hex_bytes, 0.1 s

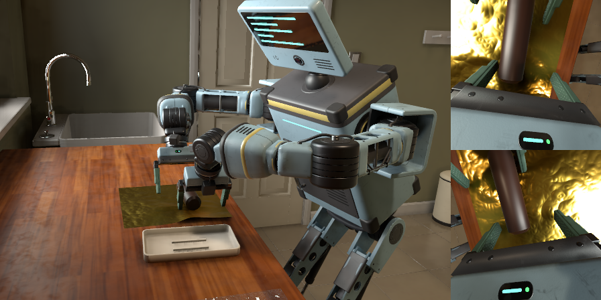R -118 476 1178, 11 90 -42, -96 -1 -27, 110. L -46 480 1085, -11 91 40, 96 0 27, 110. Camera 495, 1 29 96, 100 -4 0

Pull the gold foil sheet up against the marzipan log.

8017AE800800800800000800800800800800800009
